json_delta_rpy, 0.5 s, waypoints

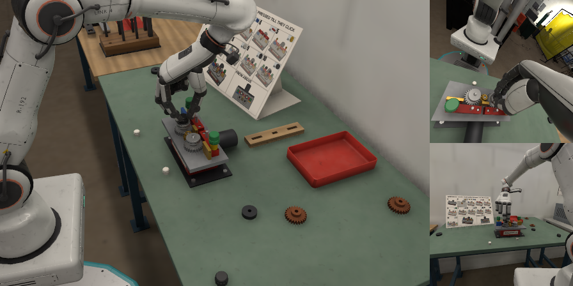R 471 203 132, 0 -1 -100, -99 17 0, 13, tips 23 47 176, 34 78 177, 9 86 179, -14 59 84, -30 58 76. Base. Camera 358 -676 755, 17 75 -64, 98 -22 0

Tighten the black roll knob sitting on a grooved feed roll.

{"arm": {"position": {"x": -0.1, "y": 3.2, "z": -4.1}, "rotation": {"roll": 0.4, "pitch": 0.2, "yaw": 0.2}, "grip": 0.22, "thumb": {"thumb_x": -1.8, "thumb_y": -8.2, "thumb_z": 1.0}, "index": {"index_x": 0.2, "index_y": 14.0, "index_z": 0.8}, "middle": {"middle_x": 0.0, "middle_y": 5.9, "middle_z": -0.1}, "ring": {"ring_x": 0.0, "ring_y": -2.0, "ring_z": 4.0}, "little": {"little_x": 0.0, "little_y": -2.0, "little_z": 3.0}}, "base": {"forward": -0.1, "left": -0.2, "turn_left": 0.0}}
